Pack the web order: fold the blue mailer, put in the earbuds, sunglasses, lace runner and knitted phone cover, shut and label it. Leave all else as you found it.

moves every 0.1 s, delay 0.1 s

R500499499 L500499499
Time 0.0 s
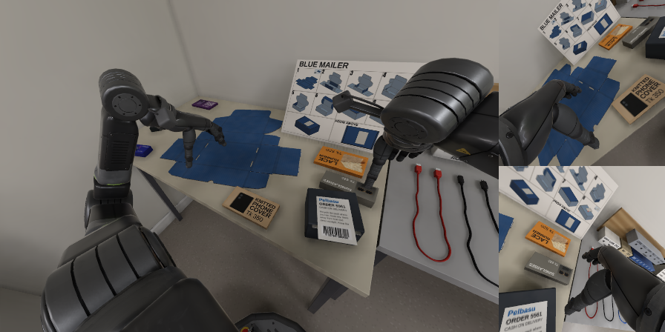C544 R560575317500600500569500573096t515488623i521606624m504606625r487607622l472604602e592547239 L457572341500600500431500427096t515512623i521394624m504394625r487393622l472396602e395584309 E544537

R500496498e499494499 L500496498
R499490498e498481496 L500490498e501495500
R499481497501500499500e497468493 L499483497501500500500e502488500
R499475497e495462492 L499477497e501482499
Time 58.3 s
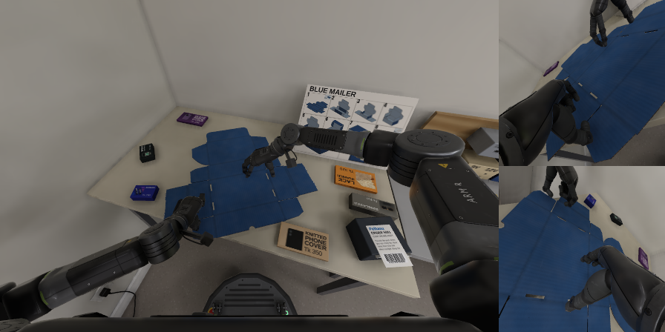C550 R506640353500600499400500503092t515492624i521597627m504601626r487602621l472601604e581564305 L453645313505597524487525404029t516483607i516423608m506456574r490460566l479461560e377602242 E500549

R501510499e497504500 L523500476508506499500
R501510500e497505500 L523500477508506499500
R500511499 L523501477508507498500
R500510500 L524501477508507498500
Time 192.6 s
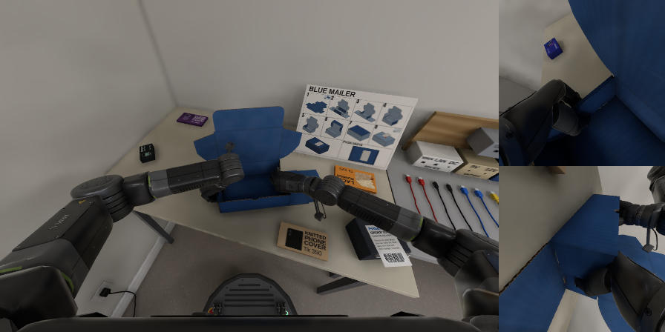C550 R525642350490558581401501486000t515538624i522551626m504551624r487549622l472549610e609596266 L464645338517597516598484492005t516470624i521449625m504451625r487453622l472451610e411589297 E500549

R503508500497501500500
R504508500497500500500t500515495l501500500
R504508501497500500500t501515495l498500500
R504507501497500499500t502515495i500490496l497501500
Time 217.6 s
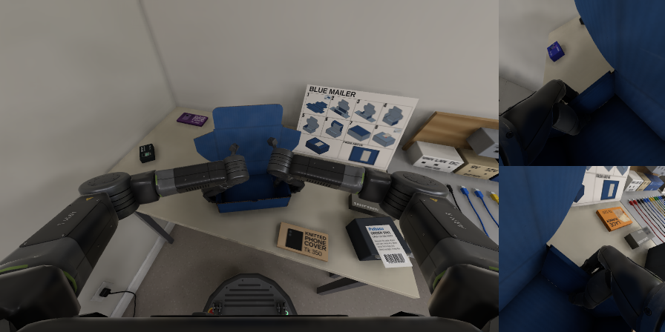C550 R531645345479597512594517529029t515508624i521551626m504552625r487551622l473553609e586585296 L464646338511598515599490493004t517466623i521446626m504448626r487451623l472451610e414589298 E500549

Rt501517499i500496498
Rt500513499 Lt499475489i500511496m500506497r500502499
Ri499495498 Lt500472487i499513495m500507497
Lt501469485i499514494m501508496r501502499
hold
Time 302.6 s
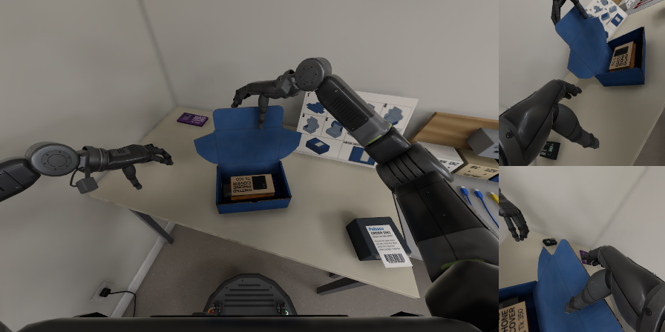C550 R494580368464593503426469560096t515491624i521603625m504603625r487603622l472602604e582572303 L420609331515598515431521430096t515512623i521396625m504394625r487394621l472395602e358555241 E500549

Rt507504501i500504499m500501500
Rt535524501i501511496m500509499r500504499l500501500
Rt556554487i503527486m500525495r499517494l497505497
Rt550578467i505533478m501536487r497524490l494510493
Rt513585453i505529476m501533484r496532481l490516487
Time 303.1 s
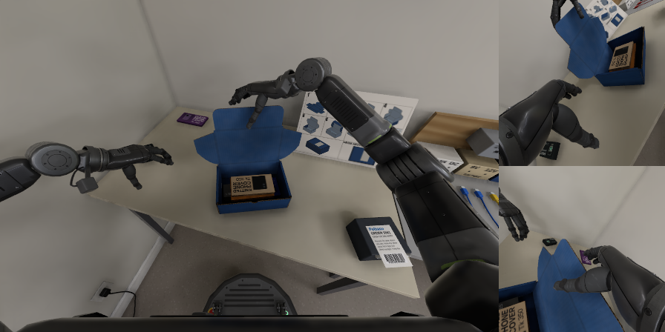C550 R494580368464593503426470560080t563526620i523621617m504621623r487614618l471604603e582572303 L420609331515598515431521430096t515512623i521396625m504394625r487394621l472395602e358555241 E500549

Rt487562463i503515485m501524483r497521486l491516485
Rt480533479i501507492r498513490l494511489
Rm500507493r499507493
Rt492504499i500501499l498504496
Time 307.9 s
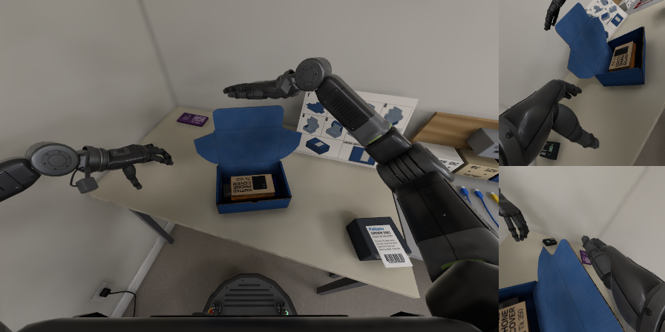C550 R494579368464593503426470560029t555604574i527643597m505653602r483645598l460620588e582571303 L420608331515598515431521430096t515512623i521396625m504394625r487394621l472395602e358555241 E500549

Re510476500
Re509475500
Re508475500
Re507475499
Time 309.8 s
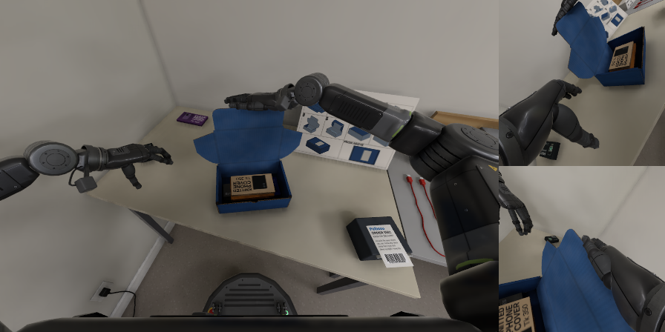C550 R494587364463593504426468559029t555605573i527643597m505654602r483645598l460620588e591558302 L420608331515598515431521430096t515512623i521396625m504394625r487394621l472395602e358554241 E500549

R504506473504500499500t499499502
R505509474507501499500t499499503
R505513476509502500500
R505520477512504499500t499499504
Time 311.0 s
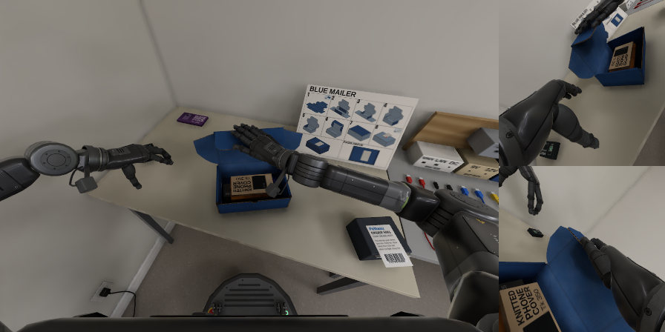C550 R496607348465579550441440554031t556603577i527643597m505654602r483645597l460621588e602586284 L420608331515598515431521430096t515512623i521396625m504394625r487394621l472395602e358554242 E500549

R502514509517505502500e488538478
R503511507511504501500l500502496e491525485
R502504504503502500500t500500501
R503491501493501499500t499500500l499501497
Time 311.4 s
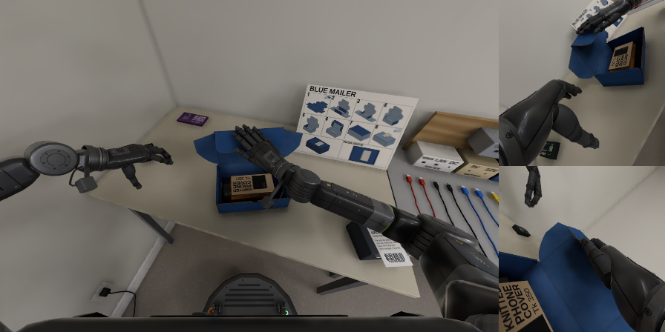C550 R496611351466567566445429544031t554603577i527643597m505654602r483645597l461622587e598600276 L420608331515598515431521430096t515512623i521396625m504394625r487394621l472395602e358554242 E500549

R503480499485500498500t500500499l499501497
R502469500481500498500t500501499l500500499
R501464502481500498500l500499500
R500465505485500498500t500501499
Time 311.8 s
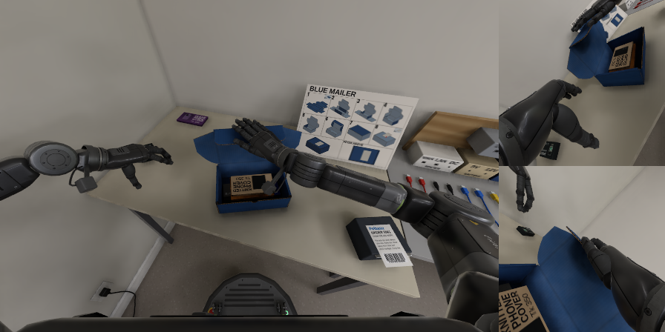C550 R497602351467580551444440557030t555603576i527643597m505654602r483645597l461621588e600588284 L420608331515598515431521430096t515512623i521396625m504394625r487394621l472395602e358554241 E500549

R500467508489500498500l499503496
R500469510492500499500t501500499
R500471510493500500500t501500499
R500481506e498480508
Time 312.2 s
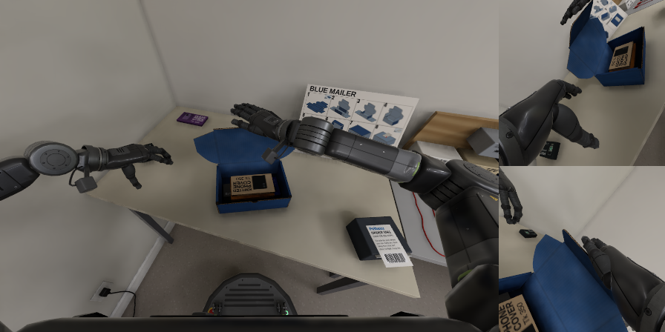C550 R497589354469587538442451565030t555604575i527643597m505654602r483645597l460620588e600573293 L420608331515598515431521430096t515512623i521396625m504394625r487394621l472395602e358554241 E500549

R501492501498500500500e499490503
hold
hold
hold
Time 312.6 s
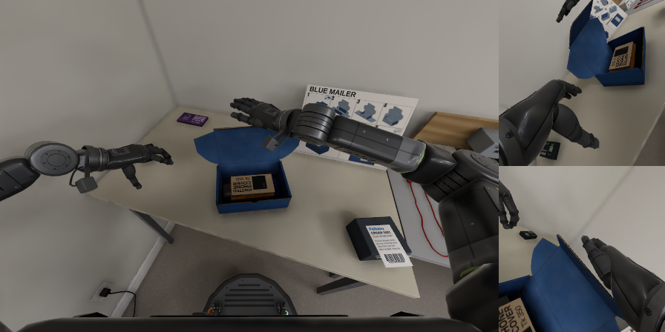C550 R497587355469588535442453567030t556604574i527643597m505654602r483645597l460621588e599568295 L420608331515598515431521430096t515512623i521396625m504394625r487394621l472395602e358555241 E500549

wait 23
Rt504497502i500498503m500499501
Rt520478513i498490511m500492507r500498503l500503497
Rt520449532i496479519m499480516r502488511l502500501
Rt496423544i495471521m499466519r504474519l506493508
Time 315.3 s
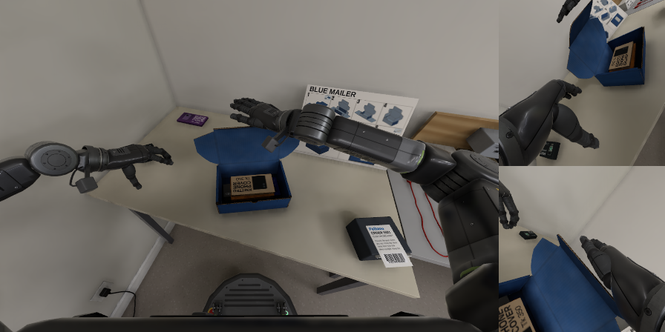C550 R496587355469588535442453567032t562599578i526641601m505651604r483644598l460621588e599568295 L420608331515598515431521430096t515512623i521396625m504394625r487394621l472395602e358555241 E500549

Rt452410537m500468514r504469519l509487513
Rt442431519i498483509m500478508r503478512l509486512
Rt457461502i499491504m500486503r501486505
Rt482484497r501494502l503495504
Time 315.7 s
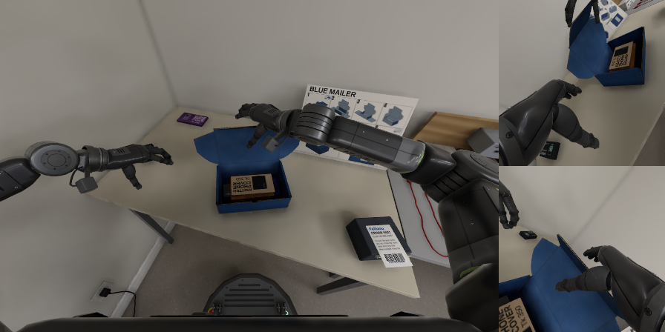C550 R496587355469588535442453567094t535503626i521611622m504614624r487613620l469610599e599568295 L420608331515598515431521430096t515512623i521396625m504394625r487394621l472395602e358555241 E500549

Rt493495498i500498501m500496500
Rt497498499l501499501
hold
R504494501498502501500 L508501500500498501500t500490502i500505501m500505500r500505500l500503502
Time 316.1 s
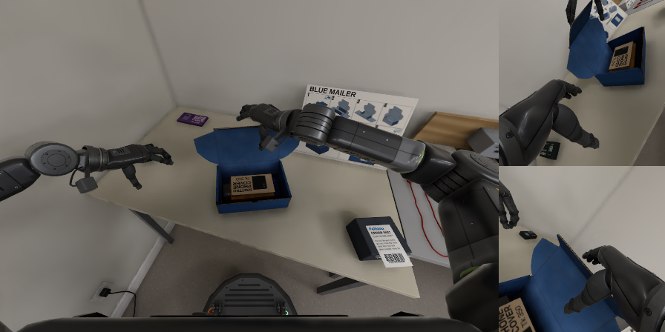C550 R496587355469588535442453567096t516488623i521606624m504606625r488607622l472604602e599568295 L420608331515598515431521430096t515512623i521396625m504394625r487394621l472395602e358555241 E500549

R511481503491507501500 L524504501498492502500t500484502i500510501m500510500r500511500l500507504
R519469505485512501500l500501500 L540507502497487502500t500484501i500510500m500512500r500513500l500509505
R524469506480515503500 L550509503497484502500t500488500i500506499m500512500r500513500l500509504
R527482507476518506500 L556511504496482503500t500489500i500507499m500512500r500513500l500510504e517530547
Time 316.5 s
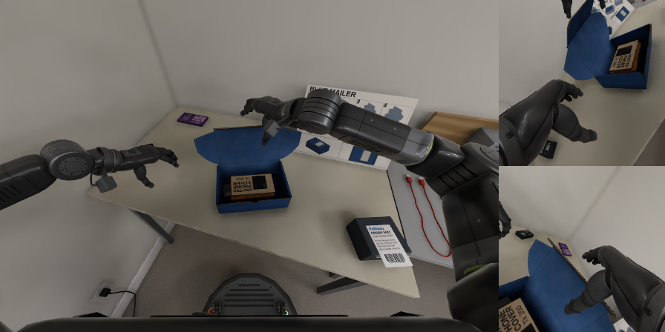C550 R500580356471592528449461577096t515488623i521606624m504606625r488607622l472604602e599563296 L428610331511598513438518424078t515498625i521406626m504403625r487404621l472402606e359557247 E500549

R530492508473521509500 L561511505496480503500t500487500i500511500m500512500r500513500l500508502
R534498509472522512500e508492495 L564511506496478502500t500487500i500511500m500512500r500512500l500511501
R537499509471523515500 L567511506496476502500t500496500i500511500m500512500r500511500l500512500
R539500509473524518500 L568512505496476502500t500498500i500510500m500505500r500505500l500511500
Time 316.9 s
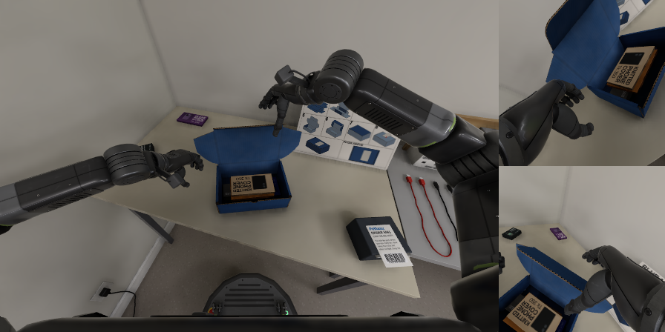C550 R512576358464593502477489597096t515488623i521606624m504606625r488607622l472603603e601557295 L451615333505599509460511409050t515483625i521417626m504418625r487420621l472414609e370570268 E500549

R539501508475524521500 L568513504495477502500t500498500i500505500m500505500r500503500l500505500
R541502507478524524500 L568514504495477502500i500504500l500503500e582527552
R541504505482524527500 L560515503495480502500e576519538
R540509504486524528500 L535516501498488501500t500500499
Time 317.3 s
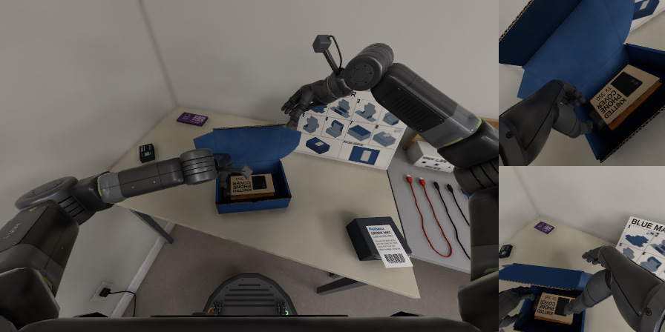C550 R526576361437576488509523597096t515488623i521606624m504606625r488607622l472603603e607560289 L478621335501600503492503400039t515480625i521426626m504426625r487426621l472424609e399585293 E500549

R536518503489523528500 L511517499t500499500
R527532502493520526500 L498519499
R518543501496517522500 L497519499
R513550500499513517500 L498520500
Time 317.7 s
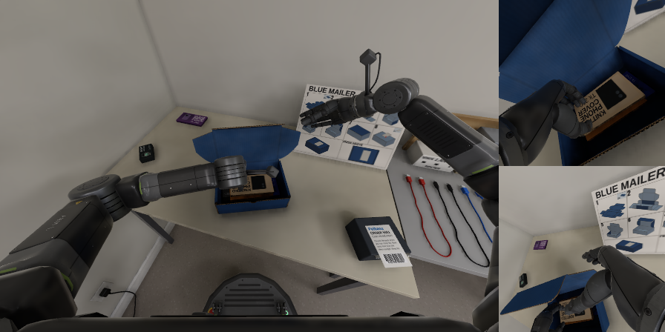C550 R539583364410544502525545586096t515488623i521606624m504606625r488607622l472603603e616568275 L487628336500600501502501400037t515479624i521428626m504427625r487426621l472425609e409590296 E500549

R506546499501510512500e505517482 L499517500
R491527498501506506500 L499510499
R477508496 Li501499500
R472498493500502500500 Lm500501500
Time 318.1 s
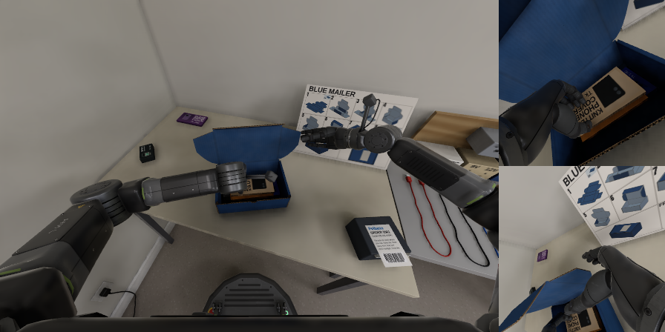C550 R542599364405527516528551582096t515488623i521606624m504606625r488607622l472603603e619576268 L487633337500600502502502400037t514479624i520428625m504427625r487426621l472425609e409592295 E500549

R473498490500504500500
R472498488500508500500 Lm499501500
R469499488499512499500
R465498490499514500500
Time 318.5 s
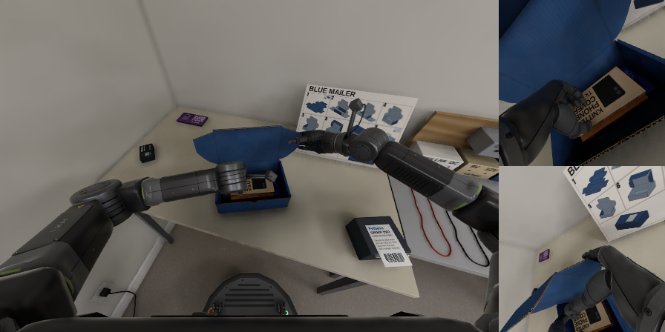C550 R532599361406527522533550580096t515488623i521606624m504606625r488610621l472604602e617578269 L487633336500600501502501400037t514479624i521428625m504427625r487426621l472425609e410592295 E500549

R467498491500514501500r498495502 L498508498t503501500
R479498486501507502500r498494502
R492498481500498502500r498493502 Lt504503501i500501500
R500498480500492501500r498491503l502503498 L500508497t503504501
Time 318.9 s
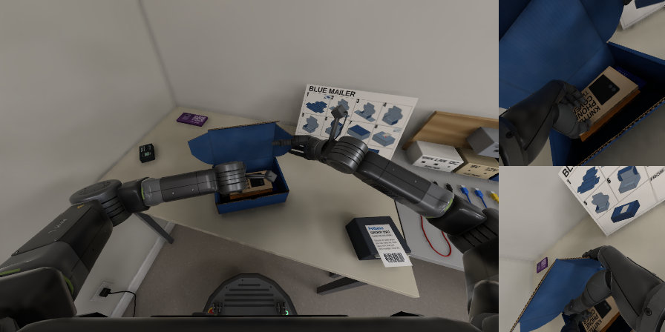C550 R522598357412528538547550573096t515488623i521606624m504608625r489612620l470602603e612586272 L487633337500600502503502400034t514476623i521426625m503428625r487426621l472425609e410592295 E500549

R502496481500491501500r498489503l503504497 Li500502500m501499500
R501497488m499495501r498487504l504505497 Lt504504501
Rr498488503l504505497
R498499499m500499500r499492502l500502499 Lt505504502
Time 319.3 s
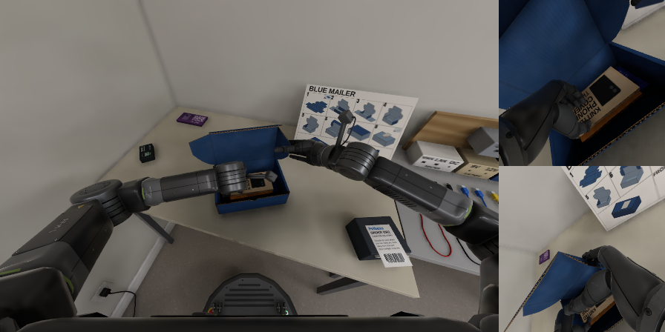C550 R522598350408527530540550577096t515488623i521606624m504607625r487607621l472603603e616583267 L487633337500600502502502400035t513478624i521428625m504428625r487426621l472425609e409592295 E500549

hold
Rl499499501
Rr500496501 Lt505504501i499499500
Rr501497501
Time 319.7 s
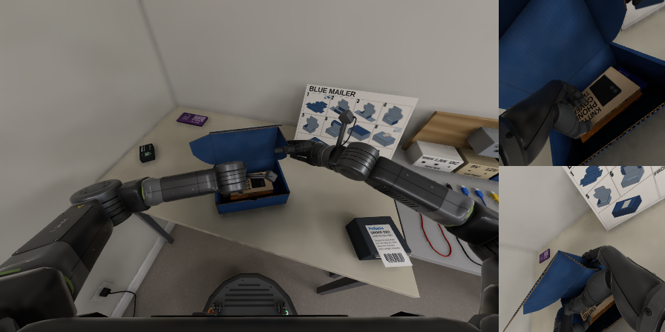C550 R522598350408527529539551577096t515488623i521606624m504606625r486603622l472605602e616583267 L487633337500600502502502400035t514478625i521429625m504428625r487426621l472425609e410592295 E500549

Rr501498501 Lt506504501m499499501
Rr501499501 Li499498501
hold
Rr500499500 Li500498501
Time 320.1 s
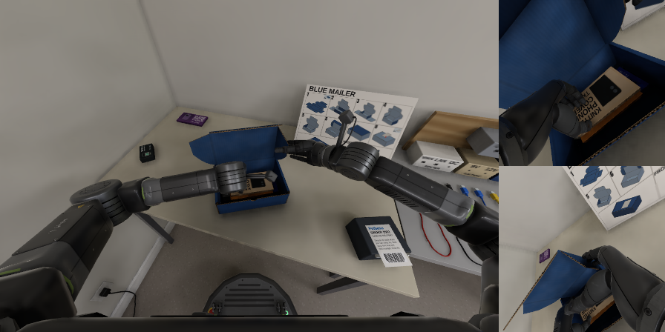C550 R522598350408527529539551577096t515488623i521606624m504606625r487605623l472605602e616583267 L487633337500600502502502400035t514478625i521429625m504428625r487426621l472425609e410592295 E500549

Rr500499500 Li500498500
Lt506505500i500497500
Rr500499500
hold
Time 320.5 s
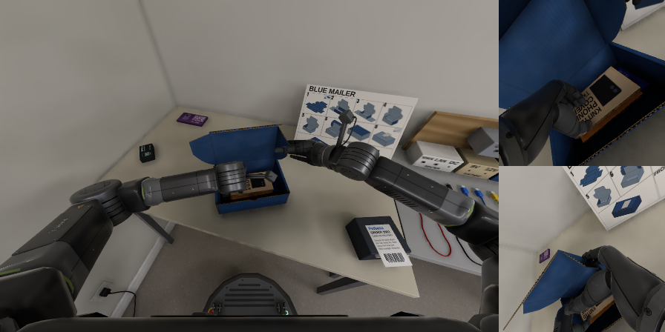C550 R522598350408527529539551577096t515488623i521606624m504606625r488605622l472605602e616583267 L487633337500600502502502400036t515478624i521428625m504427625r487426621l472425609e410592295 E500549

Rr500499500 Li501498500
Rr500499500 Lm500499500
Rr499500500
Lt500499500i500501500m500501500
Lt499492499i500504500m500502500
Lt500486498i500508499m500504499
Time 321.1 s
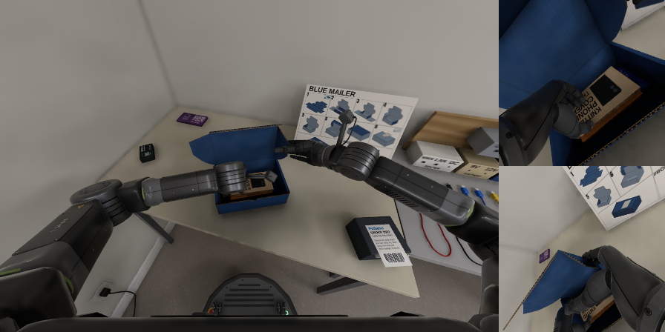C550 R522598350408527529539551577096t515488623i521606624m504606625r487607622l472605602e616583267 L487633337500600502502502400038t517479624i521427625m504427625r487426621l472425609e410592295 E500549

Lt500485497i500509498m500504499
Rr500499500 Lt501488498i500506499
Lt501494499i499500500m500499500
Lt500500501i500497501
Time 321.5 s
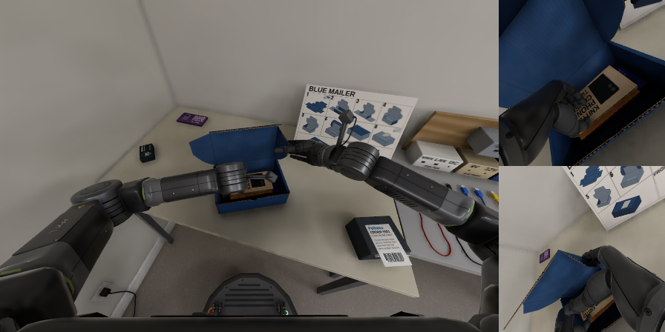C550 R522598350408527529539550577096t515488623i521606624m504607625r487607621l472605602e616583268 L487633336500600501502501400023t515471622i521435624m504431624r487426621l472425609e410592296 E500549

Lt500502501i500496501m500498501
Rr500499501 Lt500504501i500495501m500498501
Rt500502501i500499500r500498501 Lt500505501
R496500503500498500500t500512501i500494501r500499500l500495503 Li500496501
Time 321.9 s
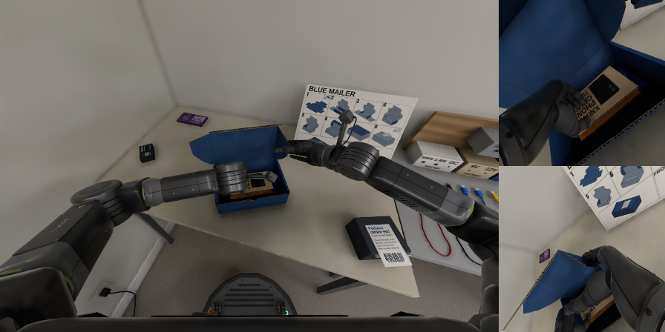C550 R522598350408527529539551577096t515488623i521606624m504607625r488607621l472605602e616583268 L487633336500600502502502400024t515471623i521433624m504430624r487426621l472425609e410592295 E500549

R491501507500494500500t500517501i500489501l500491505 Lt500505502i500496501m500498501
R488501508500494500500i500486500l501491505 Lt500506502
R487501505t500511500i500499500l501490504e495499510
R487500501t500512500l501490503e495500508
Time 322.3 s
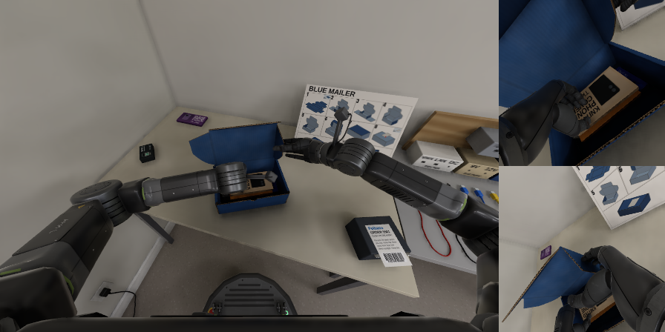C550 R520598352407527524535550579082t515504624i521596625m504606625r488606621l472595607e615582270 L487633336500600502502502400027t515472623i521431625m504430625r487426621l472425609e409592295 E500549

R488499500500499500500t500513500i500504501l500491502e495502506 Lm500498500
R491499500t500512500l500489501 Li500498500
R494500500t500503500i500494501m500498500r500499500l499501500
Rt501511498i499486501m500493500r500497501l500512497 Lt500506501
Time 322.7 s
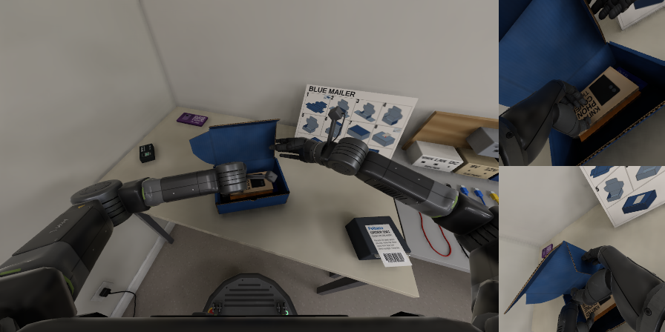C550 R516598352407527524534550579070t515519624i521601625m504606625r488606621l473582610e613583272 L487633337500600502502502400028t515472623i521430625m504428625r487426621l472425609e410592295 E500549

Rt502523494i499480501m500489501r500496501l500512497
Rt503531491i499477501m500488501r500495501l500506498
Rt502524492i500480499m500489500l500498501
Rt501515495i500484498m500490499r500497500l500494502 Li500498501
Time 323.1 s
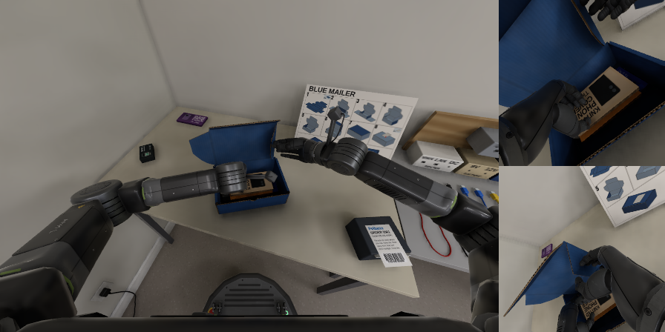C550 R516598352407527524535550579028t517544618i520581626m504594626r488601622l472594607e613583272 L487633337500600502502502400029t515473623i521430625m504428625r487426621l472425609e410592295 E500549

Ri500485496m500487498r500497500l500489502
Rt500503500i500488497m500489499l500489501
Rt500500501i500491498m500492499r500497500l500491500 L498508498499500501500
Rt497470510i501509503m500501501l500490500
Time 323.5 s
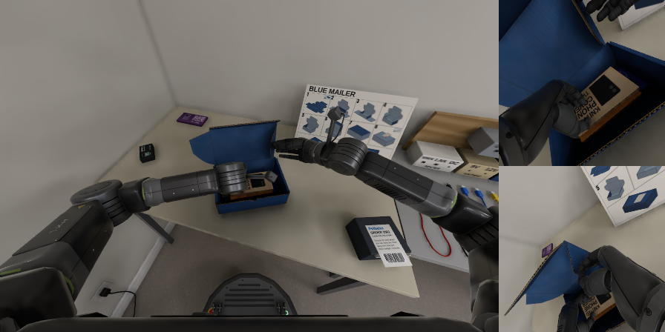C550 R516598352407527523534550579003t518554615i520564623m504579624r488598622l472582609e613583272 L487633337500600502502502400029t515473623i521430625m504428625r487426621l472425609e410592295 E500549

Ri501508503m500491501r499479500l500492500 L499500500500500500500
Ri501509503
Ri501504501m500492500r500483499 L499500500
Rr501490499
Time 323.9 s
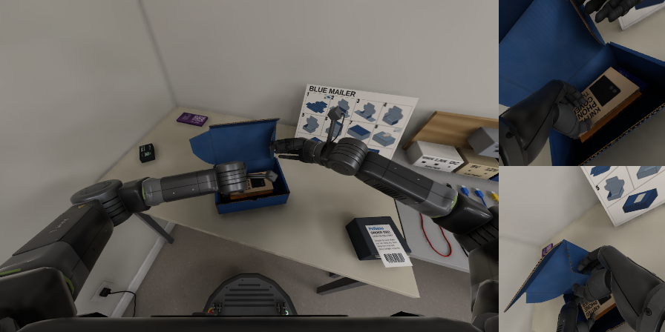C550 R516598351407527523534550579031t515525624i521571626m504571625r487579622l472573609e613583272 L487633337501600502502502400033t515476624i521429626m504428625r487426621l472425609e410592295 E500549

hold
L499499499
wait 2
Ri499500500
R499499496t500497500i499503500m500502500r500502500l500502500 Li500499500m500499501l500499500
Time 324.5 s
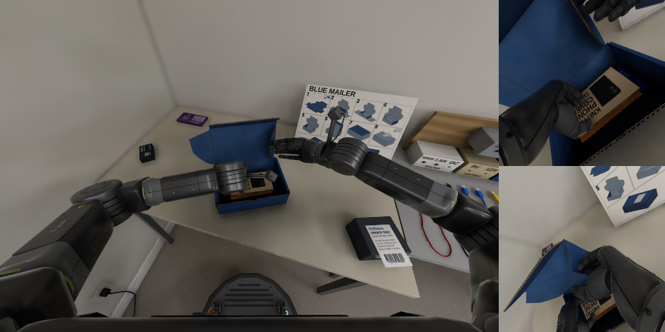C550 R516598352407527523534550579032t515524625i522572626m504570625r488571622l472573609e613583272 L487633337500600502502502400034t515477624i521428626m504428625r487426621l472425609e410592295 E500549

R502497484 Lt499511502i500490502m500490502r500491502l500491500
R504496471 L498496500t500523501i500478501m500478502r500481502l500479497
R505494463m500501500 L495485500499500501500t500529500i500470499m500473501r501474501l500477495
R503496466500498497500i500499500 L490472500499499499500t500525497i500479497m500478499r501478499l501483494
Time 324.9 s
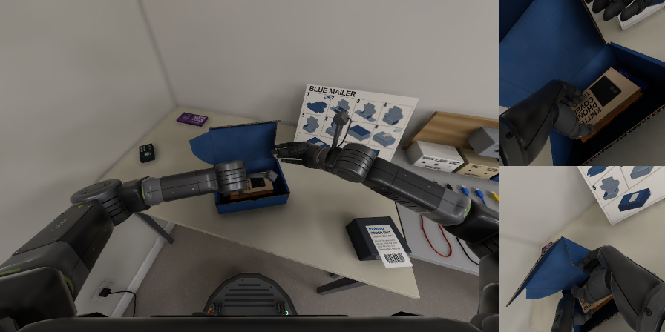C550 R518597344407527523534550579037t515521625i521575626m504572625r488573622l472575609e616582268 L487632337500600501502501400066t515493626i521412627m504412627r487413624l472410608e410592295 E500549

R497503482499489487500i500498500 L480464501497495494500i500489498m500486498r500486498
R490512497498480476500 L470465502494489488500i500495499r500493498l500495498
R486515506498476470500 L459473501490483481500l500498499e459493480
R485517506499475469500 L453482499488480475500l499498499
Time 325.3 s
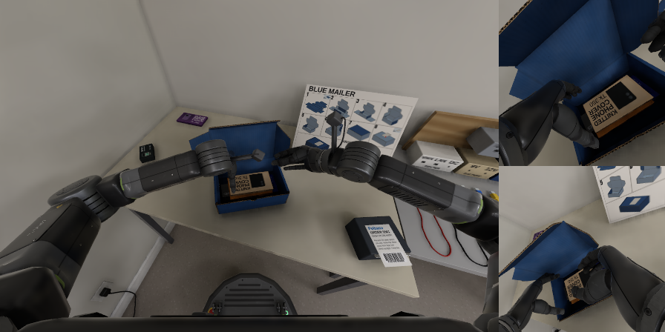C550 R516601338412548507530544584037t515521625i521573626m504573625r488573622l472575609e617578269 L479618337512599496513495401096t515512623i521394624m504394626r488394622l472396603e403588295 E500549

R485517505501475469500 L450487497488478473500
R485517503504475469500e471488539 L451487496489478473500
R485517502508476469500e469488536 L454486499492478472500
R486518502511476471500e469490531 L457485502496478471500
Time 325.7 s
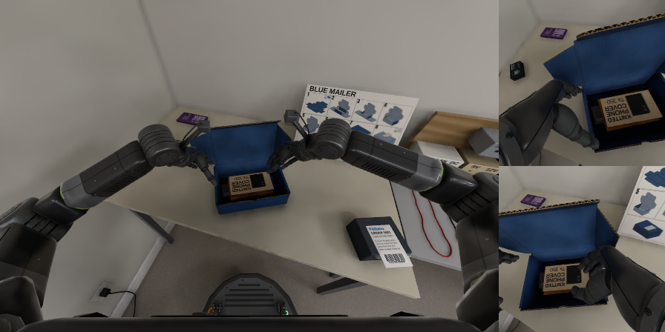C550 R512609338443580482516532594037t515521625i521573626m504573625r488573622l472575609e607573285 L461612336550586490535470411096t515512623i521395624m504393626r488393621l472396603e384587279 E500549

R486519502514476473500 L461484506501478471500
R486519501517476475500 L464484509505478471500
R486519499519476476500 L469484513507477472500
R488519499518478478500 L475485517508478473500e485492466
